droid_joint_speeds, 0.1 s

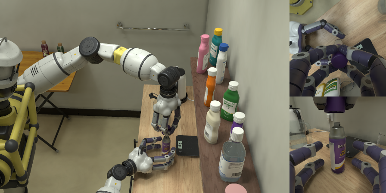R joints 46 22 -63 107 -8 -40 147, 843 93 62, 81 57 -10, 57 -82 0, 86, tips 29 -55 235, 29 56 234, -29 56 234, -29 -56 235. L joints 119 7 -120 58 -52 87 87, 845 98 203, -1 0 -100, 69 72 0, 3, tips 30 15 232, 29 -13 231, -29 -8 231, -29 12 232. Torso joints 518. Camera 603 -1270 1439, 7 80 -59, 100 -9 0

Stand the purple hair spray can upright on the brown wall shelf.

[0.00, 0.00, 0.00, 0.00, 0.00, 0.00, 0.00, 0.58, 0.000, 0.000, 0.000, 0.000, 0.000, 0.000, 0.000, 0.000, 0.000, 0.000, 0.000, 0.000, 0.00, 0.00, 0.00, 0.00, 0.00, 0.00, 0.00, 1.00, 0.000, 0.000, 0.000, 0.000, 0.000, 0.000, 0.000, 0.000, 0.000, 0.000, 0.000, 0.000, 0.000]
